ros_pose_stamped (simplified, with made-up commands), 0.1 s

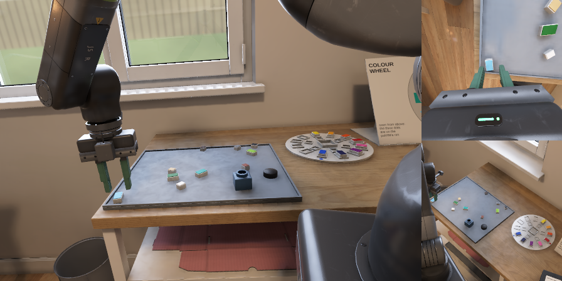R 278 510 49, 1 -1 -100, 42 -91 1, 33. Base. Camera -145 159 312, 91 27 -32, 26 -96 -7
pose: {position: {x: 0.2784, y: 0.5095, z: 0.0490}, orientation: {x: 0.977, y: 0.212, z: 0.002, w: 0.004}}
gripper: {position: 0.0332}
base: {forward: 0.0000, left: 0.0000, turn_left: 0.000}

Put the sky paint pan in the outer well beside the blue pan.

pose: {position: {x: 0.2756, y: 0.5137, z: 0.0433}, orientation: {x: 0.976, y: 0.217, z: 0.001, w: 0.005}}
base: {forward: -0.0001, left: 0.0002, turn_left: 0.000}
